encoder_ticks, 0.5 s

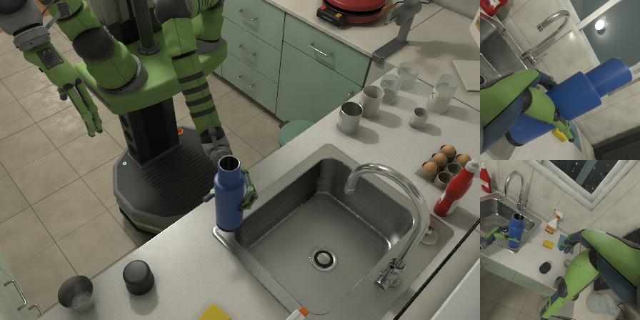R joints 19 -10 1 100 -5 48 -23, 498 -471 454, 0 0 -100, 100 0 0, 118, tips 15 -28 141, 23 110 144, 6 110 144. L joints -59 82 -35 90 27 -57 98, 719 -265 167, 53 -85 0, -85 -53 0, 76, tips 15 3 146, 23 -88 144, 6 -88 144. Torso joints 498. Camera 1202 -651 1046, -48 44 -76, 67 74 1
2269,1939,2063,3189,1987,2597,1789,118,15,-28,141,23,110,144,6,110,144,1374,2979,1650,3077,2357,1399,3158,76,15,3,146,23,-88,144,6,-88,144,498

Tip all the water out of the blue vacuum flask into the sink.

2269,1939,2063,3188,1987,2598,1789,118,15,-28,141,23,110,144,6,110,144,1440,2970,1599,3095,2366,1396,3166,61,17,-26,149,21,-59,139,6,-73,141,497
